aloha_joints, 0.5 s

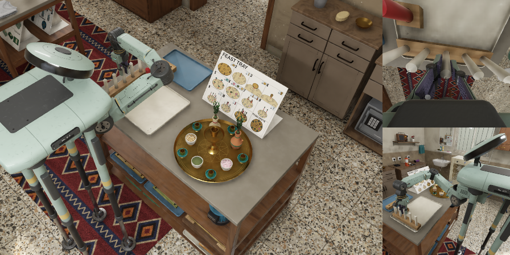R joints 20 108 -83 110 -71 89 -7, 583 279 918, 0 1 -100, -99 -14 0, 18. Torso joints 621. Base. Camera -315 -1086 2377, 46 43 -78, 69 -73 1
[0.348, 1.883, -1.454, 1.925, -1.237, 1.562, -0.118, 0.15, 0.621, 0.000, 0.000, 0.000]

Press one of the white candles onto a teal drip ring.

[0.410, 1.962, -1.314, 1.901, -1.115, 1.664, -0.149, 0.08, 0.621, 0.000, 0.000, 0.000]
